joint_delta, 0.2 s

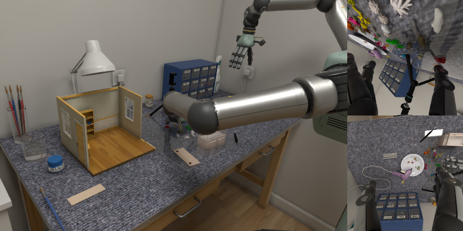R joints 141 15 -131 85 -72 50 60, 566 -145 335, 0 0 -100, 0 100 0, 126, tips 0 -75 145, 23 74 147, 0 74 147, -23 74 147. L joints 66 51 -80 84 -33 16 -7, 674 156 57, 38 -72 -58, 70 64 -33, 126, tips 0 76 145, 23 -103 129, 0 -74 147, -23 -103 129. Torso joints 629. Camera -62 988 573, 63 -66 -41, -70 -71 8

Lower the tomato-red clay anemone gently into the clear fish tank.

L500496500498500498500500t500500500i500500500m500500500r500500499
